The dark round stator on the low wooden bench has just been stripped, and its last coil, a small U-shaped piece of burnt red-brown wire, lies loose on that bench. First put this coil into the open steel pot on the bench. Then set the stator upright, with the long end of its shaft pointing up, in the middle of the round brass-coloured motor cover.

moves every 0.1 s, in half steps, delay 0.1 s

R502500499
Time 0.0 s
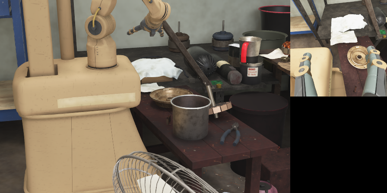C519 R503587693478550584597505522106t500437622i510562623m490562623e482520658

R497504499497494499500t500506500i500494500m500494500
R492512497495484498500t500512500i500489500m500489500
R489520494491472495500i500489500m500489500
R487528490486462492500t500510499i500490499m500490499
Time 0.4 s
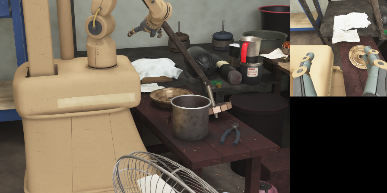C519 R502588692472553580595504530095t500445623i510554624m490554624e483520659

R493532488485454489500t500507499i500490499m500490499
R505532485486450486500t500506500i500489500m500489500
R514532486489450487500t500505500i500488500m500488500
R516532487489448487500t500506500i500488500m500488500
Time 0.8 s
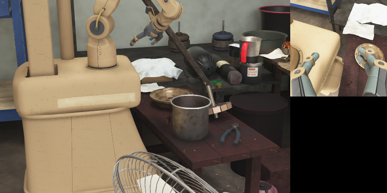C519 R501596689452564560579501562075t500453622i510542623m490542623e489522661

R516532487489448487500t500507500i500488500m500488500
R516532487490448487500t500508500i500488500m500488500
R517532489490448487500t500509500i500494500m500494500
R516534492490448487500t500509500i500495500m500495500
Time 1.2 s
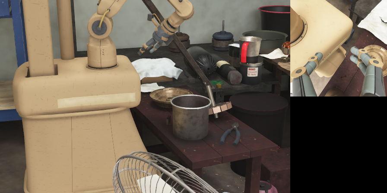C519 R504603686439573532547501588053t500461622i510529623m490529623e497527666

R516534492489448489500t500509500i500496500m500496500
R516536492489448489500t500507500i500499500m500499500
R516536492492448490500t500509498i500492498m500492498
R517536493492448490500t500502500i500498500m500498500
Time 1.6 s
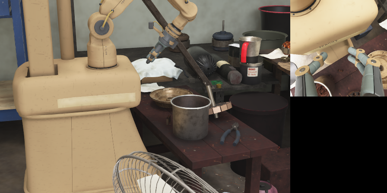C519 R507611684438579500509507599040t500471622i510525623m490525623e502532673

R517538495490448491500t500503500i500498500m500498500
R517540495491446493500t500513497i500491498m500491498
R517542495491446495500t500502500i500501500m500501500
R518544497491446495500
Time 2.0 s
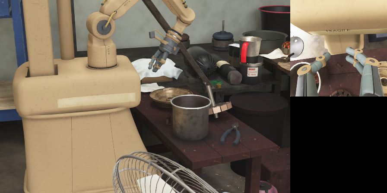C519 R511620683449581471469514594025t500480621i510519622m490519622e505537682

R521546498491446495500
R523548498492446497500t500497501i500503501m500503501
R522548500493446498500
R522550502493446498500
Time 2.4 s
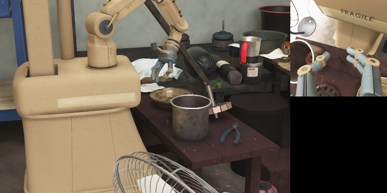C519 R516631682468578447434521572033t500476622i510523623m490523623e506544692

R524552506492448501500
R521556511491448504500
R518554514493448503500
R515552518493450505500
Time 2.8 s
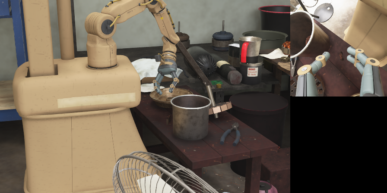C519 R522643684491573433410524538034t500475622i510524623m490524623e505555701

R511542517495460504500
R507528512497472503500
R503516507499484503500
R501506502
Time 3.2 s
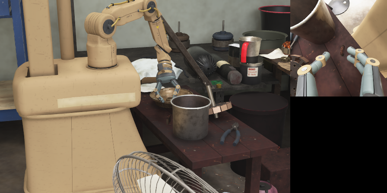C519 R524651687507570429403521511034t500475622i510524623m490524623e502564707

R502502499502500499500
hold
Ri500499500m500499500
R500510496t500502500i500498500m500498500
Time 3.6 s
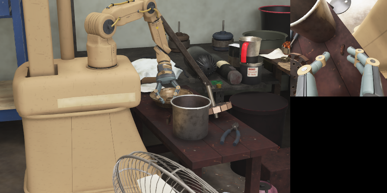C519 R524651687508571430403522511034t500475622i510524623m490524623e502564707

R503528490501502497500t500508498i500494498m500494498
R504540488t500503499i500498499m500498499
R505546485501502497500t500508498i500494499m500494499
R506544487t500498501i500502501m500502501
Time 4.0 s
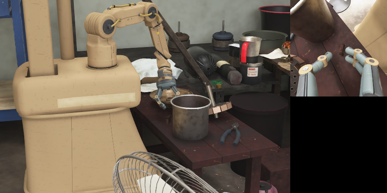C519 R525658685508571430403523512026t500480621i510520622m490520622e503569707

R504534488t500497501i500502501m500502501
R503526490
R501524491
R502516493
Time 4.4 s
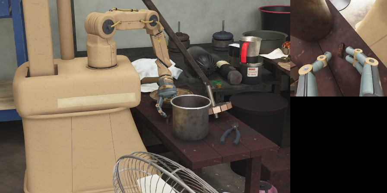C519 R525665683508571430404523512029t500478622i510521623m490521623e504576706

R501506497
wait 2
Rt500504500i500495500m500495500
hold
Rt500504500i500495500m500495500
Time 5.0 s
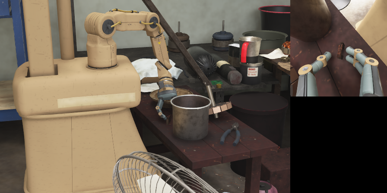C519 R525667682508571430404523512028t500478622i510521623m490521623e505578706

Rt500504500i500495500m500495500
Rt500504500i500495500m500495500
Rt500504500i500495500m500495500
Rt500504500i500495500m500495500
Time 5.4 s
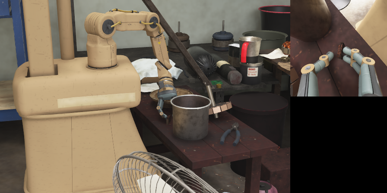C519 R525667682508571430404523512017t500483622i510515623m490515623e505578706

Rt500504500i500495500m500495500
Rt500504500i500495500m500495500
Rt500504500i500495500m500495500
Rt500500501i500495500m500495500
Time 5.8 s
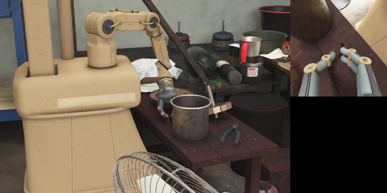C519 R525667682508571430404523512007t500488622i510509623m490509623e505578706

Rt500501499i500499499m500498499
Rt500508496i500495497m500495497
Rt500514493i500492495m500491495
Rt500516493i500489495m500489495
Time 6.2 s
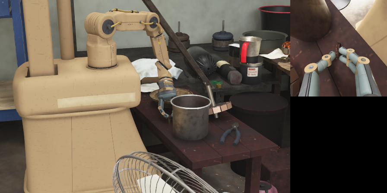C519 R525667682508571430404523512005t500488622i510507623m490507623e505578706

R501488497t500514494i500489495m500489495
R501470497501498502500t500513494
R503446492504490505500
R506424487505480507500
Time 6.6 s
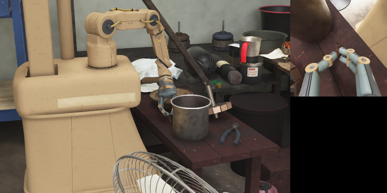C519 R525664682509571430403523512002t500491621i510507623m490507623e505575706

R509408484506474510500
R510400481507470512500
R515402468510464513500
R525410454511458517500
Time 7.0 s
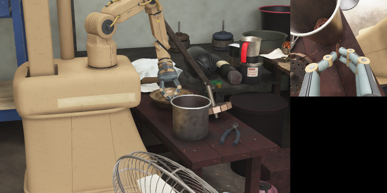C519 R527645679516576437401516494002t500491621i510507623m490507623e503552701

R533432437512454519500
R543462423512450519500
R547484417511450517500
R544498420510456515500
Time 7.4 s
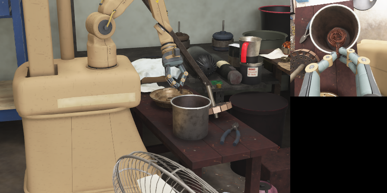C519 R534630666524585453408505461002t500491621i510507623m490507623e501533683

R536504434507466512500
R527504455504476509500
R518502474501486504500
R508498488500494500500
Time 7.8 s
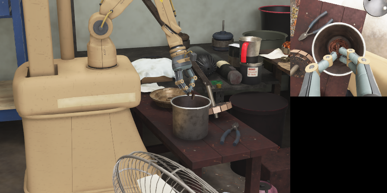C519 R542630652526590466421500439002t500491621i510507623m490507623e503532669

R503498497500498500500
R502500499
hold
R503512497
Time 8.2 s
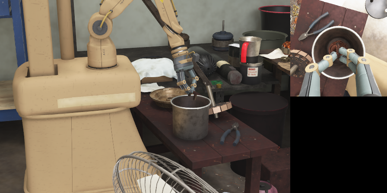C519 R543630651527591467423500437002t500491621i510507623m490507623e503532668

R505532496
R508550493
R511560489
R513566489
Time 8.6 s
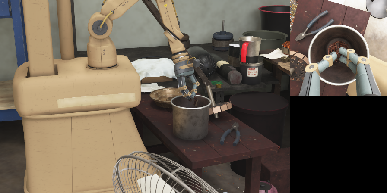C519 R544637650527591467423500437002t500491621i510507623m490507623e507537667

R513568489
R510560492
R509546494t500512495
R507526495t500506498i500495498m500494498
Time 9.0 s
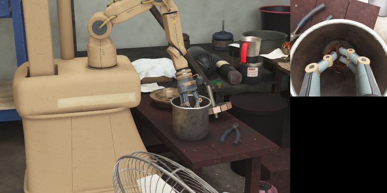C519 R546651648526591467423500437002t500491621i510507623m490507623e515549666

R503510497t500499500i500501500m500501500
hold
Rt500499500i500502500m500501500
R500500500t500498500i500502500m500502500
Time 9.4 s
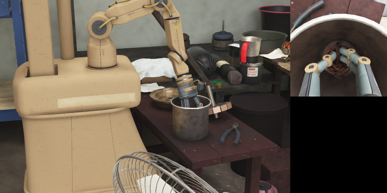C519 R547655647527591467423500437005t500489622i510508623m490509623e517552666

Rt500497500i500503500m500503500
Rt500492500i500508500m500508500
Rt500494500
hold
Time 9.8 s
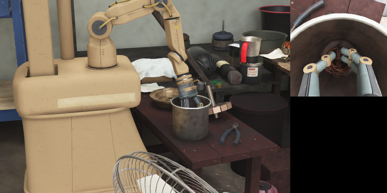C519 R547655647527591467423500437012t500486622i510512623m490512623e517552666

hold
hold
Ri500501500
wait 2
R497480503497492497500
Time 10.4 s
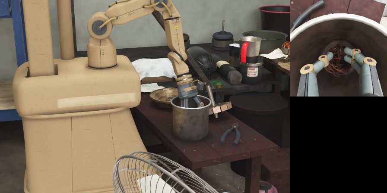C519 R547655647527591467423500437021t500482622i510518623m490517624e517552666

R493456509493484494500
R489432515488476492500
R489420526482468488500t500497500i500503500m500503499
R497432553479460485500t500491500i500509500m500509499
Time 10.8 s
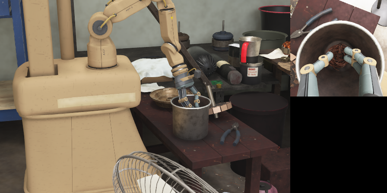C519 R545643650536586465433499426022t500482622i510518623m490517623e513544668

R508454581476456483500t500488501i500511500m500512500
R518476596476456483500
R523490603479456485500t500495500
R524504605479456485500
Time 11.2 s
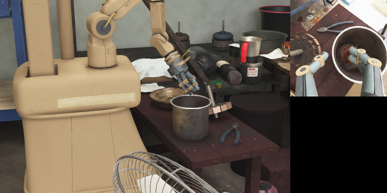C519 R547634669558574466459491409043t500471622i510528623m490528623e506539681

R523516603478456483500
R522528594478456483500
R520536584479458485500
R514532563485468489500
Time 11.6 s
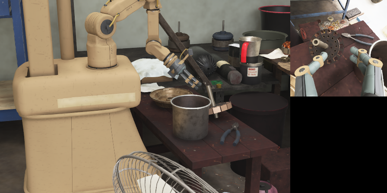C519 R553638690575561476488477403045t500470622i510529623m490529623e505549697

R508522542491478493500
R505510519496488495500
R502504506
hold
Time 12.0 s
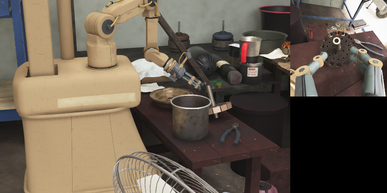C519 R554642698581556482499471404045t500470622i510529623m490529623e504557703

hold
R512508497t500503500i500497500m500497500
R525516497t500505500i500495500m500495500
R530522495m500495500
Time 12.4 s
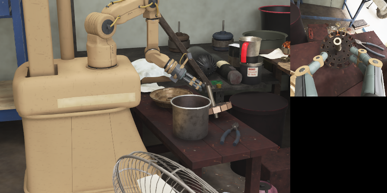C519 R556643698581556483499471404043t500471622i510528623m490528623e505558703

R532524494500498500500t500502500i500499500m500498500
R528520495t500505499i500496499m500496499
R524516495t500502500i500498500m500498500
R520514496t500504499i500496499m500496499
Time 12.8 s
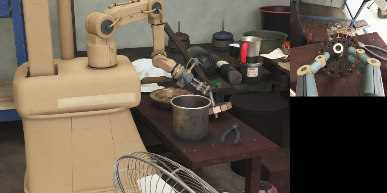C519 R563648697581556483500471404034t500476622i510524623m490524623e508564700

R518512497t500509498i500492499m500492499
Rt500500501i500500501m500500501
Ri500502501m500502501
hold
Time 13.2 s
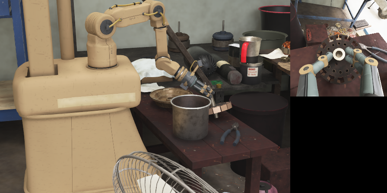C519 R566650697581556483500471404026t500480621i510520623m490520623e510567699

R501500497m500502500
hold
Rt500502500i500497500m500497500
Rt500505499i500497499m500496499
Rt500503500i500498500m500497500
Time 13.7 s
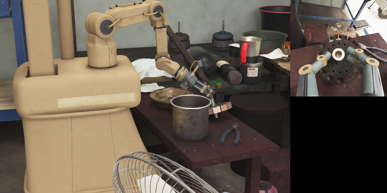C519 R566650697581556483500471404031t500477623i510522623m490522623e510566699

Rt500506500i500495500m500495500
Rt500505500m500495500
R499500498t500505500i500495500m500495500
Rt500505500i500495500m500495500
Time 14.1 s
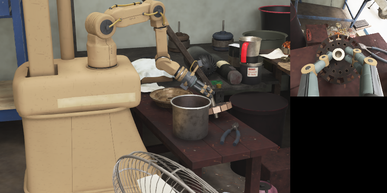C519 R566650697581556483500471404020t500483622i510518623m490517623e510566699

Rt500505500i500495500m500495500
Rt500501500i500495500m500495500
Ri500495500m500499500
Ri500495500
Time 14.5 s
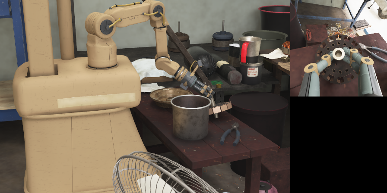C519 R565650697581556483500471404013t500486623i510513623m490514624e510566699

Ri500495500m500500499
Rt500507497i500496498m500494498
Rt500519491i500487494m500485494
Rt500529483i500479488m500477489
Rt500531480i500477487m500474487
Ri500477487
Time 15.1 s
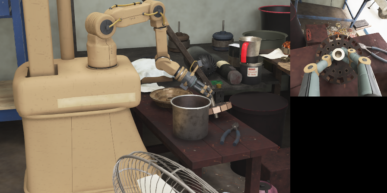C519 R565650696581556483500471404008t500488622i510509623m490512623e510566699

R502498499t500529481
R503498497503500503500
R506496493507500506500
R508496493509500507500
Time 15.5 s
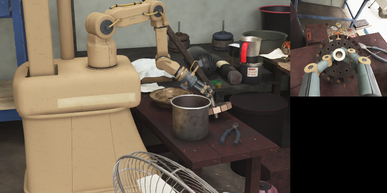C519 R566650696581557484500472404007t500489621i510508623m490512623e510566698

R510496492510500509500
R510496487513500510500
R511494485516500513500
R514496486517500515500
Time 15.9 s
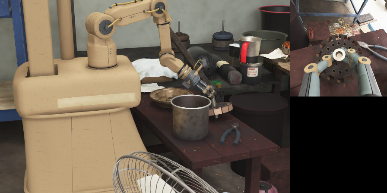C519 R567649694576563488502479402007t500489621i510508623m490512623e512562694

R516496485517500515500
R514498486516500513500
R512498487513500510500
R509498490510500509500
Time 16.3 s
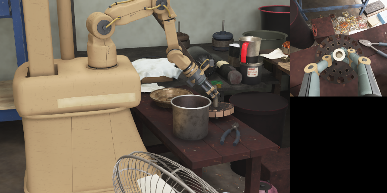C519 R570649691569573497504492400007t500489621i510508623m490512623e515557686

R508498493509500507500
R504496494506500504500
R503494497
R502490499502500499500t500528482i500477486m500474487
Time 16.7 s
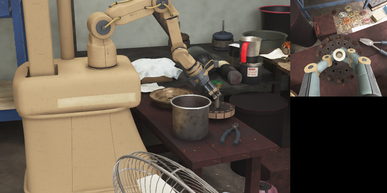C519 R572649690564577501504498400007t500489621i510508623m490512623e516556682

R501486497502500499500
R501482497
R499484498
R497488499i500480488m500473485
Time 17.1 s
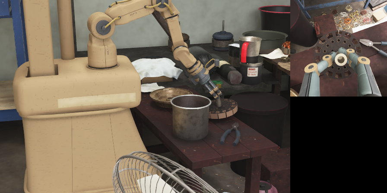C519 R572647690564577502504499400005t500490621i510506622m490512623e515555682

hold
hold
hold
R491482506500500500500
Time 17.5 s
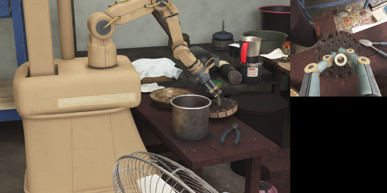C519 R572647690564577502504499400005t500490621i510506622m490512623e515554682

R485472512
R479466517501500502500
R474456521
R473456524499498503500
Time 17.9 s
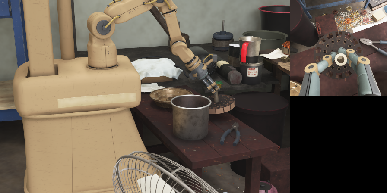C519 R569643692563578502504499400005t500490621i510506622m490512623e513550683

R472464526499498503500
R469470529499500503500
R464474534500500504500
R454480542500498504500
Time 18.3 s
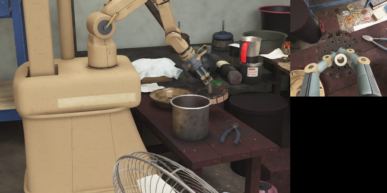C519 R563635698561579501505498400005t500490621i510506622m490512623e507543687

R447486551500496504500m500472484
R441492558498498507500
R439494558498498507500
R437496559500498506500
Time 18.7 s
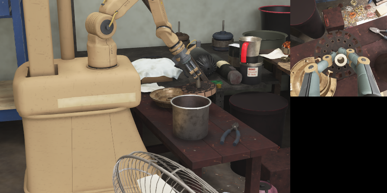C519 R552633710558582501506497400005t500490621i510506622m490512623e500539694

R437496559501498508500
R441496558499496509500
R444496554498496507500
R449498546500498506500
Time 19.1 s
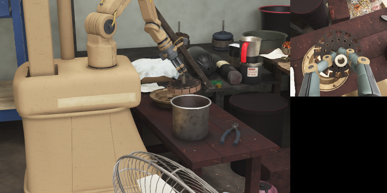C519 R539634723553584501508496400005t500490621i510506622m490512623e492539701

R459496538500498504500t500527483i500481489
R470496527500498504500
R481496516
R490494508
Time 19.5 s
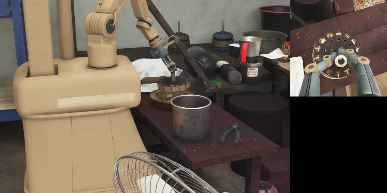C519 R530634732550586501509496401005t500490621i510505622m490512623e487540706

hold
hold
hold
hold
